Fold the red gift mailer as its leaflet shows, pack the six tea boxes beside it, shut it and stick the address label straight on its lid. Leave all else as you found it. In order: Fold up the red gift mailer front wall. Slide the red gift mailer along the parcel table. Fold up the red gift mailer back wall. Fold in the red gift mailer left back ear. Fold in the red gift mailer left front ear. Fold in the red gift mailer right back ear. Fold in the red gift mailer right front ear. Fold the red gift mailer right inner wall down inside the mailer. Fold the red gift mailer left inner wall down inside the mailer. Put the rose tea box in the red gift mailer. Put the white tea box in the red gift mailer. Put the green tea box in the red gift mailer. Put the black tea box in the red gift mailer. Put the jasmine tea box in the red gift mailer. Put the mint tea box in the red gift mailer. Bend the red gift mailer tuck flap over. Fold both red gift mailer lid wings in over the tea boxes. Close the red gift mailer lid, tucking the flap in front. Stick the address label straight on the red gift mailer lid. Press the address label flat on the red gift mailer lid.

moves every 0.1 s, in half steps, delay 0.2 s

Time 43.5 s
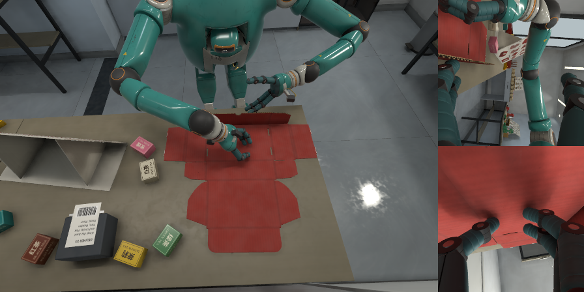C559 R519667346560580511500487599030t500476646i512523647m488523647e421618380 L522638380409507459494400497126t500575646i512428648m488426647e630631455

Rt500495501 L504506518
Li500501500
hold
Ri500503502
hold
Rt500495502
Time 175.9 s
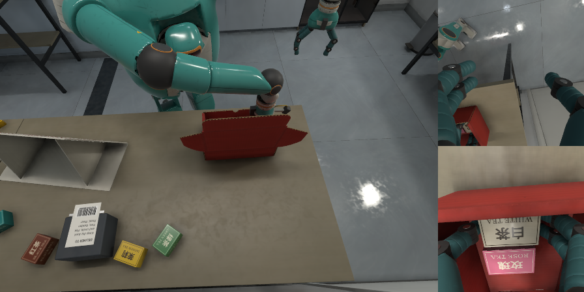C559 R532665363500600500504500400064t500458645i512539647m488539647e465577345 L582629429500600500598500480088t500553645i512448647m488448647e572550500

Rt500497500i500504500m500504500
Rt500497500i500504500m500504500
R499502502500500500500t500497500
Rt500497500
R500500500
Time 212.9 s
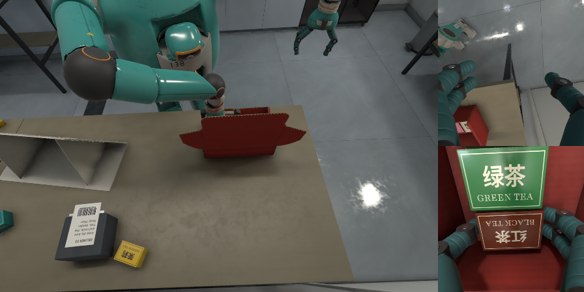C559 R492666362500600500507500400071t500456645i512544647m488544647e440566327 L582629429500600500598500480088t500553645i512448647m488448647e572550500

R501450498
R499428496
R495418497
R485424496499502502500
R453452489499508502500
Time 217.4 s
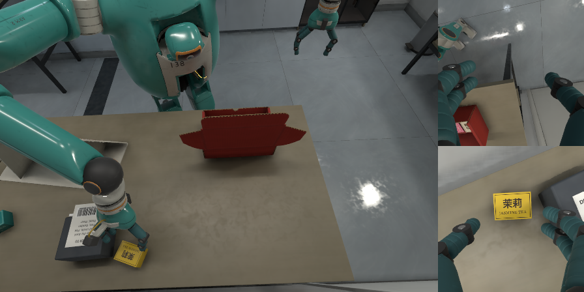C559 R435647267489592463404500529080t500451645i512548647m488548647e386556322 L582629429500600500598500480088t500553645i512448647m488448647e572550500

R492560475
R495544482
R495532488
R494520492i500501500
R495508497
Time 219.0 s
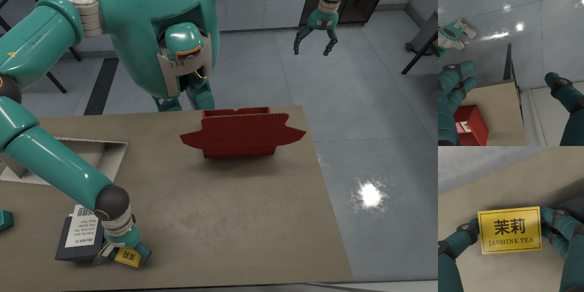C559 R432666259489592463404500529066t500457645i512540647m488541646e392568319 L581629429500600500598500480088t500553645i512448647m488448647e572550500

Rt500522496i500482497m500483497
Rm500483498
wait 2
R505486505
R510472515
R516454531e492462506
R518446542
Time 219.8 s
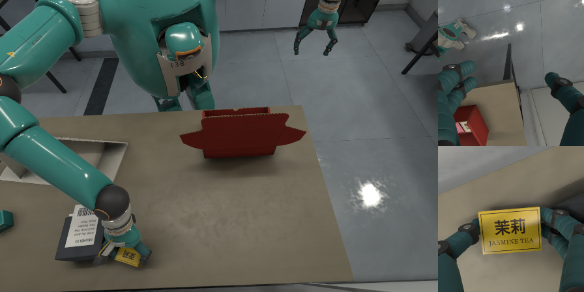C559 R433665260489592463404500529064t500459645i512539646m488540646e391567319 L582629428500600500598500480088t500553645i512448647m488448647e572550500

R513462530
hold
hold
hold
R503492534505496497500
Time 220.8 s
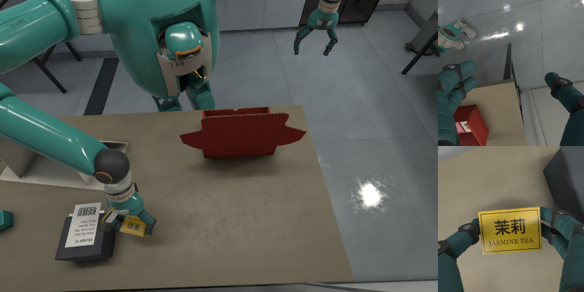C559 R437653279494594467403501523064t500459645i512539646m488539646e383557323 L581629429500600500598500480088t500553645i512448647m488448647e572550500

R507486581514490495500
R507486583514490495500
R505486590513490497500
R498488599515492500500
R498488601516492502500
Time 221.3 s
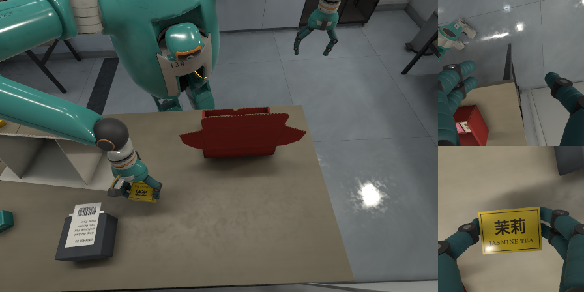C559 R439649301501598478401504514063t500459645i512539646m488539646e377552326 L582629429500600500598500480088t500553645i512448647m488448647e572550500

R499488603518492503500e499486504
R499488603516492502500
R502488600516492502500
R523488583512492501500
R546488566506492502500
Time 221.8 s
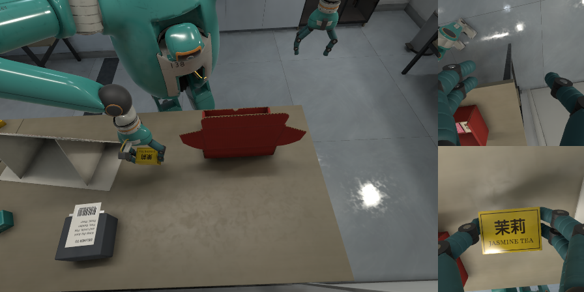C559 R439646330501600492400501506063t500459645i512539646m488539646e374550327 L582630429500600500598500480088t500553645i512448647m488448647e572550500

R557488557504494501500e577490482
R558488555504494499500
R556490554504492499500
R556492552504492501500
R566492539500496500500e592494496
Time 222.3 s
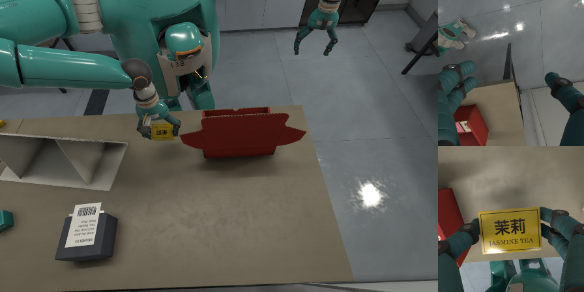C559 R450642349500600498400500499063t500459645i512539646m488539646e390548324 L582629428500600500598500479088t500553645i512448647m488448647e572550500

R577496523494498498500
R582498518492500498500
R582494518492500498500
R580496518494500500500e587498522
R582498512492500500500
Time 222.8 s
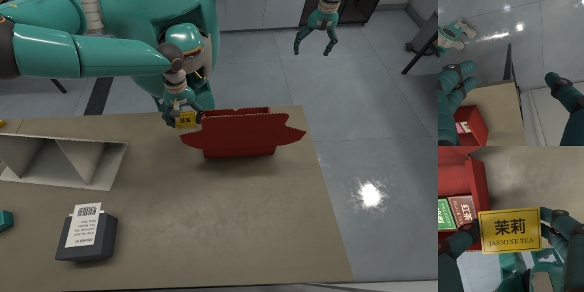C559 R469641358500600496400500496063t500459645i512539646m488539646e415547323 L582629429500600500598500480088t500553645i512448647m488448647e572550500

R592500498484500498500
R597504485478500498500
R601504478476500498500
R602506476476500498500
R591512471478500498500
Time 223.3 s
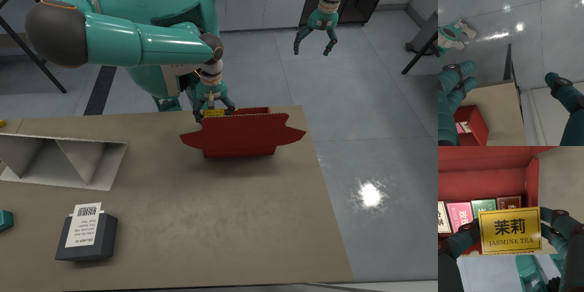C559 R494641359500599484400500496063t500459645i512539646m488539646e440548330 L581630429500600500598500480088t500553645i512448647m488448647e572550500

R582516466482502499500
R576520465484504498500
R569520469484502498500e550524538
R543512480
R514502493496500499500
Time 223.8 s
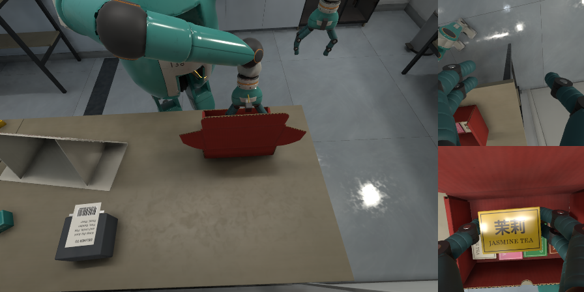C559 R518644350500594465400499498063t500459645i512539646m488539646e459555342 L582629429500600500598500480088t500553645i512448647m488448647e572550500

R501498498
R498500499499500498500
hold
hold
R497528495
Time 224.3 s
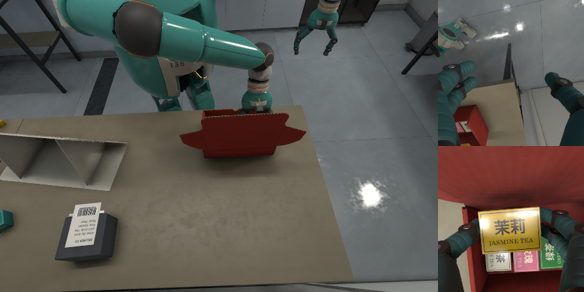C559 R524646348501592461400500498063t500459645i512539646m488539646e463556345 L581629429500600500598500479088t500553645i512448647m488448647e572550500

R492554492
R493560494
R499548498
R499544502
R502542501
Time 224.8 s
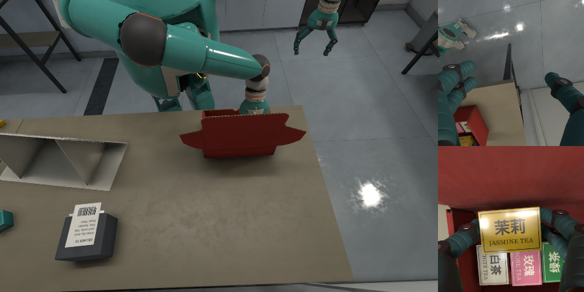C559 R523655347501592461400500498063t500459645i512539646m488539646e463562345 L582629429500600500598500480088t500553645i512448647m488448647e572550500

R500534500
R498522499
R498510499
R500504500
hold
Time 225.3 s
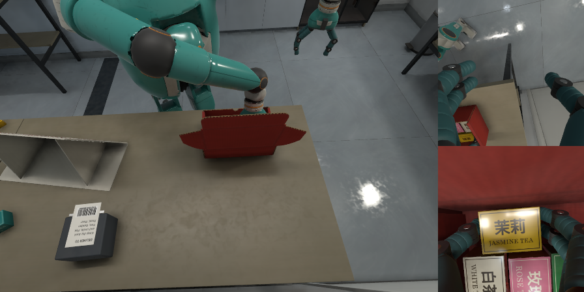C559 R523665347501592461400500498063t500459645i512539646m488539646e465569345 L582629429500600500598500480088t500553645i512448647m488448647e572550500

hold
Rt500516498i500487499m500488499
Rt500506500i500496500m500496500
Rt500499500i500501500m500501500
Rt500498500i500502500m500502500
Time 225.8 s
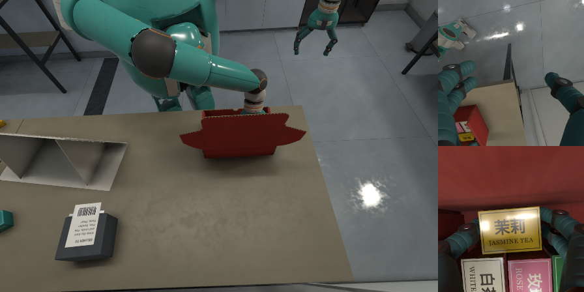C559 R523665347501592461400500498064t500459645i512539646m488540647e465569345 L582629429500600500598500480088t500553645i512448647m488448647e572550500

Rt500497500i500503500m500503500
Rt500497500i500504500m500504500
Rt500497500i500503500m500503500
Rt500497500
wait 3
Rt500499499
hold
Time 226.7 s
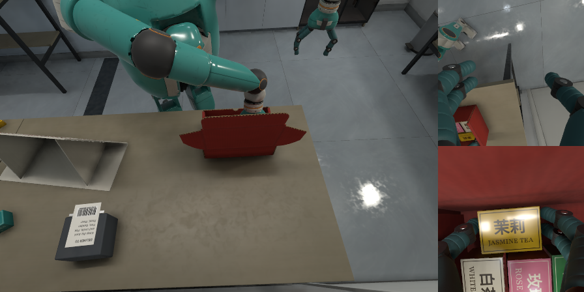C559 R523665347501592461400501498074t500453646i512544647m488544647e465569345 L581629429500600500598500480088t500553645i512448647m488448647e572550500

hold
hold
R499474502t500499500i500502500m500501500
R501444504
R496418514t500500501
R487412525501500502500t500501501
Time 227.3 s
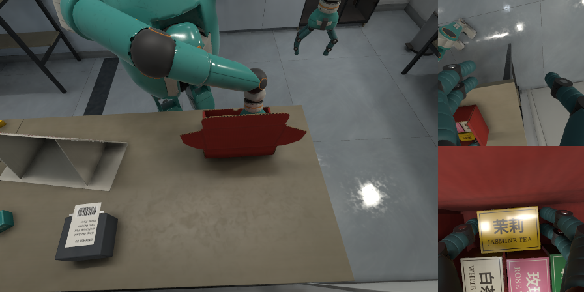C559 R523663347501592461400501498075t500452645i512544647m488545647e465568345 L582629429500600500598500480088t500553645i512448647m488448647e572550500

R472436526507492504500
R459470522513484506500t500501500
R453488520514480508500
R453490520514478508500
R455490521515478506500e465482476
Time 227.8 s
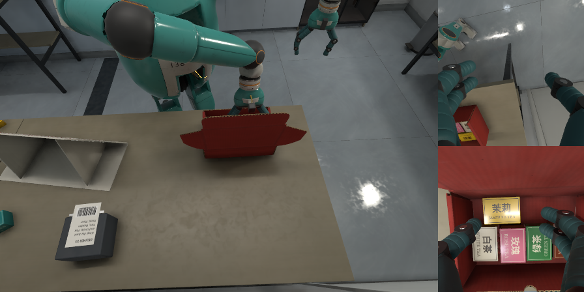C559 R517646352502594465400499492075t500453646i512545647m488545647e458555341 L582629429500600500598500480088t500553645i512448647m488448647e572550500

R451490522517478507500t500499500i500501500m500501500
R429494518519478507500
R410498513519476505500i500502500m500502500
R399502512519476505500t500499500i500501500
R398500510519478505500i500501500
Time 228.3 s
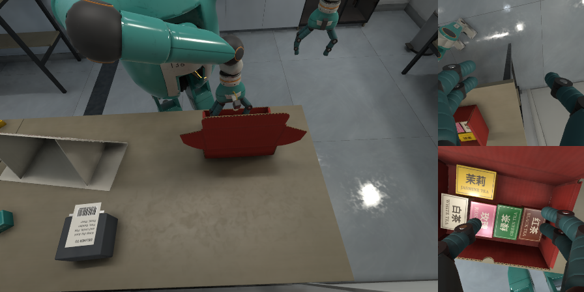C559 R502643358502598480405496470076t500453646i512546647m488546647e446550333 L582629429500600500598500480088t500553645i512448647m488448647e572550500

R407500500515482504500
R418500488510488503500t500499500i500501500m500501500e418492480
R421500485508490502500
R421500485506490502500t500499500i500501500
R421502485506492502500
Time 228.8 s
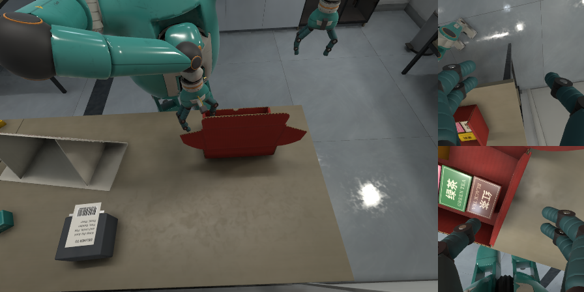C559 R476643359501600495412499453078t500452646i512547647m488547647e422549324 L581629428500600500598500479088t500553645i512448647m488448647e572550500

R423500479506492502500t500499500i500501500m500501500
R431500465503494503500e412494503
R439502450501496502500i500501500
R444500446m500501500
R445500444500498500500t500499500i500501500
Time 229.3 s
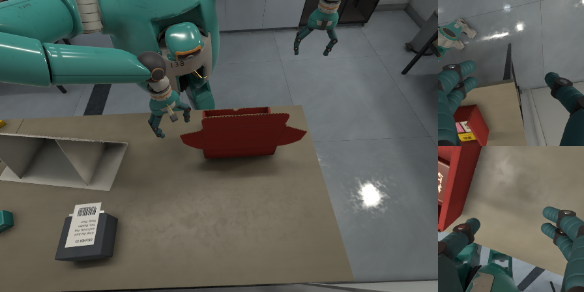C559 R455643354501600500416501446080t500451646i512548647m488548647e398548322 L581629429500600500598500480088t500553645i512448647m488448647e572550500

R445500442500496500500
R446500438e434496523
R460498425499498502500
R476496413i500501500m500501500
R480490404
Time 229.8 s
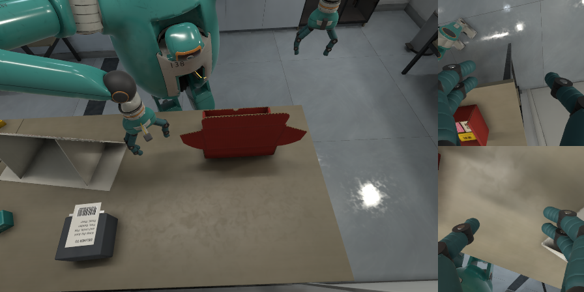C559 R440643338501600501417501444081t500450646i512548647m488548647e375548328 L582629429500600500598500480088t500553645i512448647m488448647e571549500

R479494403
R478494405
R478494405t500499500i500501500m500501500
R480494405e509502496
R477494409
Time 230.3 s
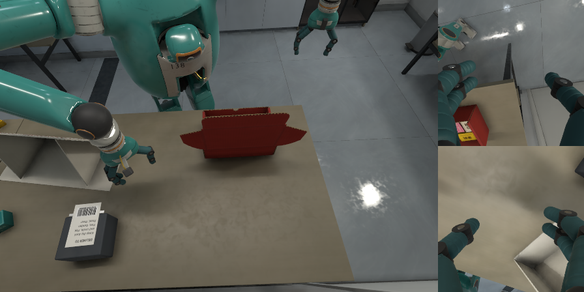C559 R434642315500600501418501443082t500450646i512549647m488549647e369550330 L581629429500600500598500479088t500553645i512448647m488448647e571549499

R455496428
R430504452t500499500i500501500m500501500
R419498462
R419498464
R419498464
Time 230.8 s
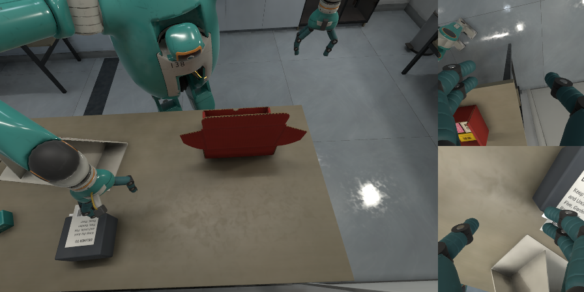C559 R425641292500600501418501443083t500449646i512550647m488550647e367551330 L582630429500600500598500480088t500553645i512448647m488448647e572550500

R419500464t500499500i500501500m500501500
R419498462e479500515
R419498464
R416500475
R408506490503502503500
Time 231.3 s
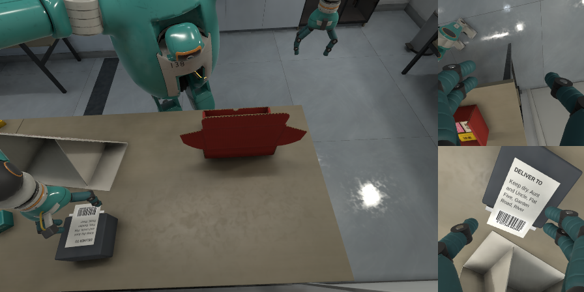C559 R400640281500600501418501443085t500448646i512551647m488550647e358553336 L581629428500600500598500479088t500553645i512448647m488448647e572550500

R406502495505502505500
R404502497505502505500
R404504497505502503500
R404502497505500503500
R405502497503500503500
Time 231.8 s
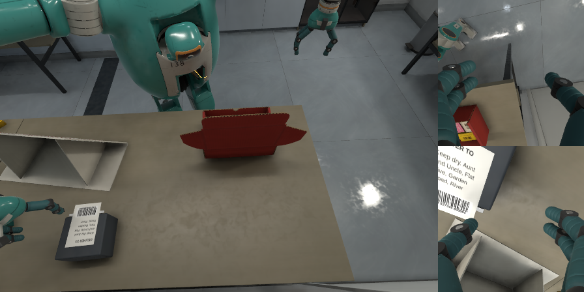C559 R375641277498600504417500444086t500448646i512551647m488551647e352554340 L581629429500600500598500480088t500553645i512448647m488448647e572550500

R406504495503502503500
R406510502
R409518508
R408520512
R410520513499502502500e499510498
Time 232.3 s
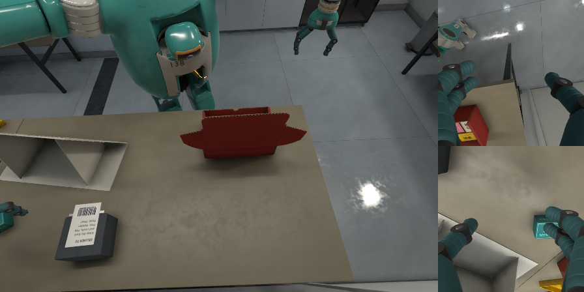C559 R349642277496600508416501445086t500448646i512551647m488551647e349556342 L582629429500600500598500480088t500553645i512448647m488448647e572550500

R408520512
R414516510
R446512508
hold
hold
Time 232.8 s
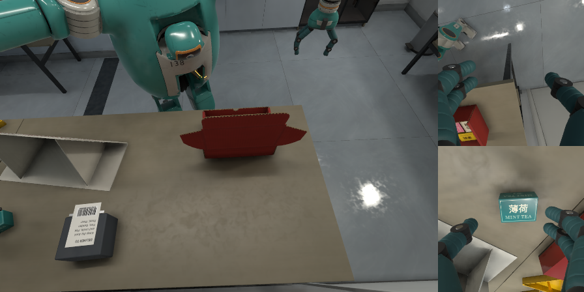C559 R323647280496600508416500446086t500448646i512551647m488551647e348561341 L582629429500600500598500480088t500553645i512448647m488448647e572550500

R500500500
hold
R498506499
R499538498
R501572498
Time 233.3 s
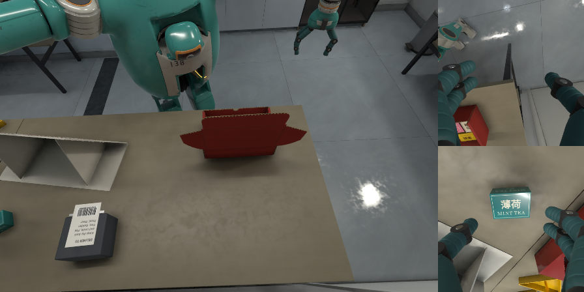C559 R321648281495600507416500446086t500448646i512551647m488551647e348562341 L582629429500600500598500480088t500553645i512448647m488448647e572550500

R500578500
R498562501t500501500
R500542500t500505500i500497500m500497500
R500528500t500502500i500498500m500498500
R500514500t500504500i500497500m500497500
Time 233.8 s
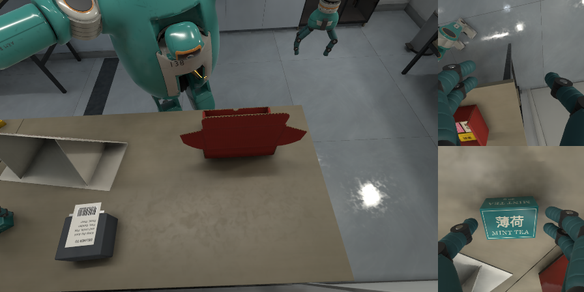C559 R321663280495600508416500446086t500448646i512551647m488551647e351572337 L582629428500600500598500480088t500553645i512448647m488448647e572550500

Rt500498500i500499500m500499500
Rt500499500i500501500m500501500
Rt500502500i500496500m500496500
Rt500511500i500490500m500490500
Rt500504500i500496500m500496500
Rt500500499i500498500m500498500
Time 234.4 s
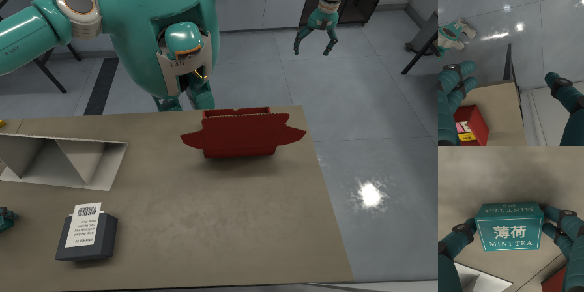C559 R321667280495600507416500446081t500451646i512548647m488548647e352575336 L582629429500600500598500480088t500553645i512448647m488448647e572550500

Rt500497500i500498500m500498500
Rt500507499i500492499m500492499
Rt500517498i500485498m500485498
Rt500501500i500499500m500499500
Rt500507500i500495500m500495500
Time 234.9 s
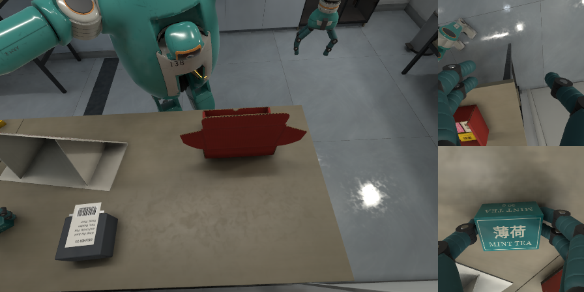C559 R321667280495600507416500446067t500456645i512540646m488540646e352575336 L582629429500600500598500480088t500553645i512448647m488448647e572550500

Rt500515498i500489499m500489499
Rt500521497i500485498m500485498
Ri500485498m500485498
Rt500522496i500483497m500482497
Ri500482497
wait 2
R500480500
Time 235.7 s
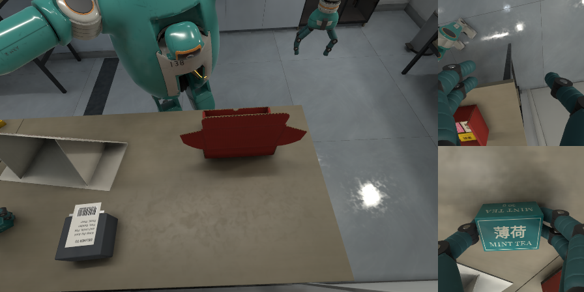C559 R321667281495600507416500446064t500458645i512539646m488539646e352575336 L582629429500600500598500480088t500553645i512448647m488448647e572550500

R502458501
R507432498
R516418496
R535424495
R548440492
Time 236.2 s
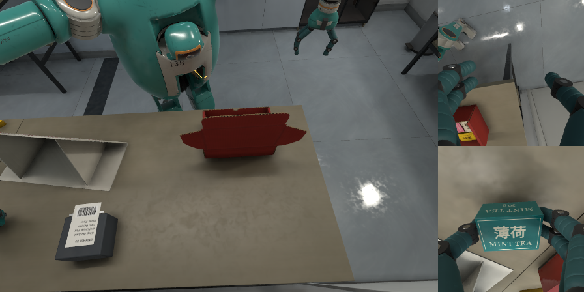C559 R322656280495600507416500446063t500458645i512539646m488539646e350568339 L581629429500600500598500480088t500553645i512448647m488448647e572550500

R533466492
R511490497
hold
R500500500
R506498500
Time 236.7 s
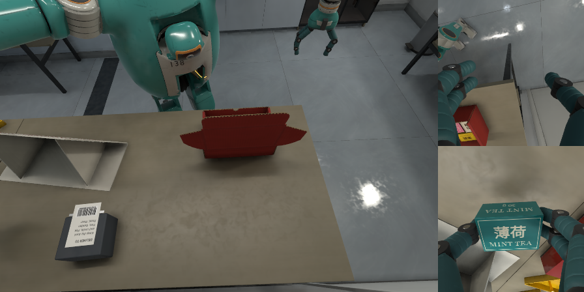C559 R329645279495600507416500446063t500458645i512539646m488539646e348559342 L582629429500600500598500480088t500553645i512448647m488448647e572550500

R532494496500496500500
R562490494500490500500
R575486491500488500500
R577486490500488500500e512484493
R577486490501488498500 Le498496499
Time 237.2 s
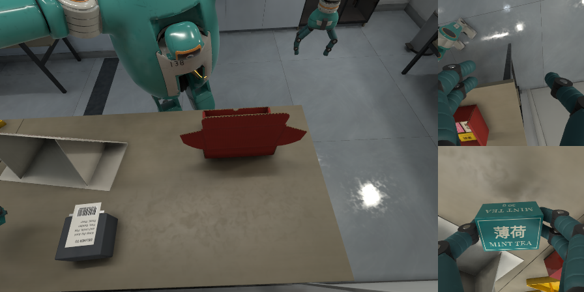C559 R336644278495600507418500443063t500458645i512539646m488539646e348558343 L581629429500600500598500480088t500553645i512448647m488448647e572550500

R577486490501488498500
R580496497502486501500
R585488498498486499500
R583500506500484500500e518490488
R583500506500484500500
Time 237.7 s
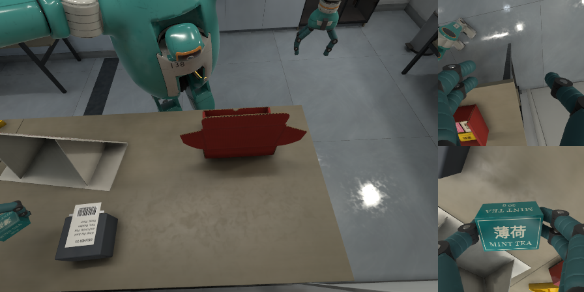C559 R360641276494600506426500432063t500458645i512539646m488539646e351555341 L582629428500600500598500480088t500553645i512448647m488448647e572550500

R584498504501484498500
R586500505502484499500
R586496503500484500500
R586496505500484500500
R582498518500480500500e527490483
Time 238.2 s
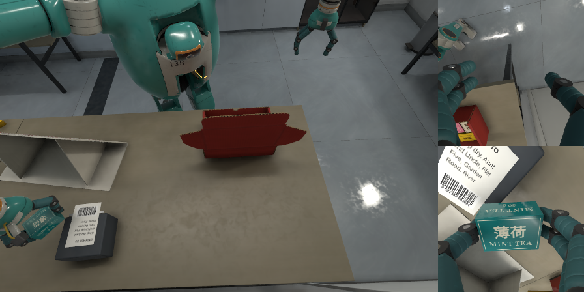C559 R383640277494600506437501422063t500458645i512539646m488539646e356554337 L581630429500600500598500480088t500553645i512448647m488448647e572550500

R581500530500476500500
R581502536500474500500
R581498536501474498500
R581504538501474498500
R581504538500474500500
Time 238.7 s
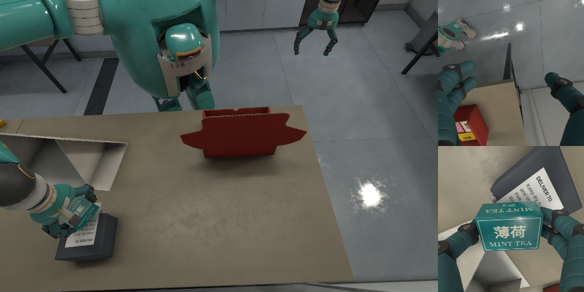C559 R406640284492600504456500410063t500458645i512539646m488539646e363552332 L582629428500600500598500480088t500553645i512448647m488448647e571549500

R581502536500474500500e542492482
R576502539501474498500
R557504559501470498500
R536510582502468501500
R527506590500466500500
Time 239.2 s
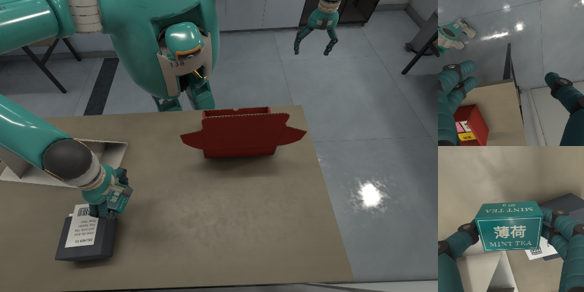C559 R428641295492600502480500402063t500458645i512539646m488539646e373551328 L582629429500600500598500479088t500553645i512448647m488448647e572550500

R525506592500466500500
R525508592501466498500
R527508590501466498500e521492493
R529508593502466501500
R529508591502466501500
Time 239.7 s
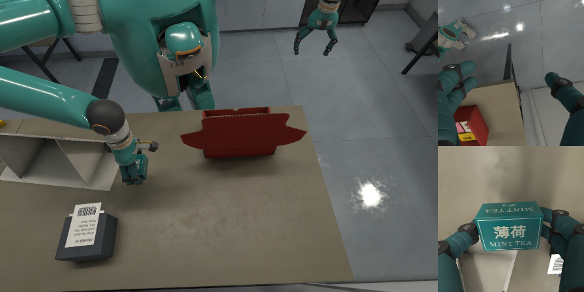C559 R435643319492600498512499401063t500458645i512539646m488539646e374550328 L582629429500600500598500480088t500553645i512448647m488448647e572550500

R535498571500468500500
R539498556500470500500
R543498547502470501500
R546496546502470501500
R543496547500470500500e564494494
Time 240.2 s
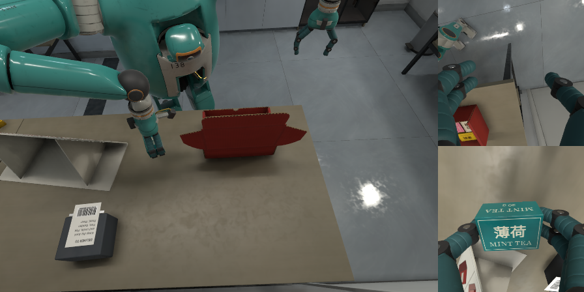C559 R445644340492600496542500409063t500458645i512539646m488539646e385549324 L581629429500600500598500480088t500553645i512448647m488448647e571549499

R543494547501470498500
R543494547501470498500
R542498544502470501500
R549496526500468500500
R556498509500470500500
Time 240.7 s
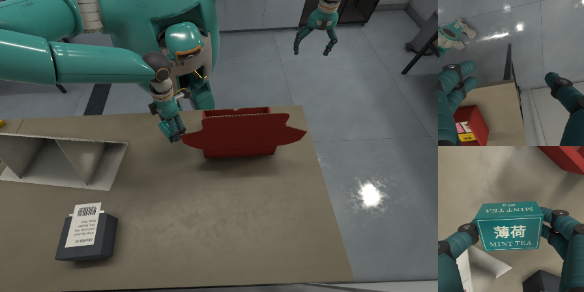C559 R457643353494600494566500425063t500458645i512539646m488539646e403548322 L581630429500600500598500480088t500553645i512448647m488448647e572550500

R560500502500472500500e556498507
R560500502500470500500
R560500502501470498500
R558500501501470498500
R558500499500470500500
